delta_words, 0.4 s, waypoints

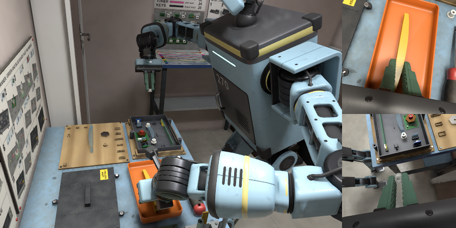R -52 429 996, 14 82 -56, -96 -1 -26, 12. L 1 524 491, -18 82 55, 95 1 31, 13. Base. Camera 1399, 4 48 88, 100 -9 0

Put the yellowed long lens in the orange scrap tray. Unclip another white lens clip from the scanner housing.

R up 1 near 1 close 12 L tipaway 0 open 43 B501499500
